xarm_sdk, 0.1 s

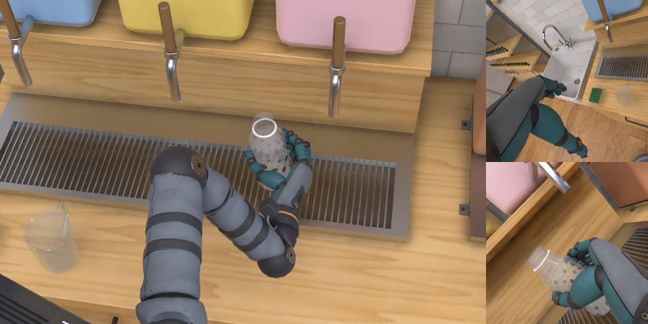R 378 -559 136, 99 -9 -7, -8 -99 9, 57, tips 16 12 125, 21 84 125, 4 84 125, -12 84 122, -27 87 109. L 381 -36 461, 0 0 -100, -100 0 0, 96, tips 15 12 123, 21 -106 124, 4 -106 125, -13 -107 122, -28 -104 102. Camera -339 -81 1257, 51 -30 -80, -57 -82 -5
right.set_servo_cartesian([377.6, -559.3, 136.1, 126.5, -83.5, 48.6])
right.set_gripper_position(508)
right.move_thumb(15.7, 11.5, 124.6)
right.move_index(20.8, 83.8, 125.3)
right.move_middle(4.1, 84.1, 125.2)
right.move_ring(-12.4, 83.9, 121.9)
right.move_little(-27.2, 86.7, 109.5)
left.set_servo_cartesian([381.4, -36.1, 461.1, 179.9, 0.1, -89.9])
left.set_gripper_position(850)
left.move_thumb(15.0, 12.0, 123.1)
left.move_index(21.1, -105.6, 124.2)
left.move_middle(4.0, -106.2, 125.3)
left.move_ring(-12.6, -106.9, 121.5)
left.move_little(-28.2, -104.4, 102.2)

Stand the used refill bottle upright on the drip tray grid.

right.set_servo_cartesian([379.3, -558.3, 132.3, 135.7, -87.8, 39.4])
right.set_gripper_position(380)
right.move_thumb(15.8, 29.6, 122.5)
right.move_index(20.9, 74.7, 124.5)
right.move_middle(4.3, 78.3, 124.4)
right.move_ring(-12.1, 82.0, 121.7)
right.move_little(-27.1, 86.7, 109.5)
left.set_servo_cartesian([381.4, -36.4, 461.1, 180.0, 0.0, -89.9])
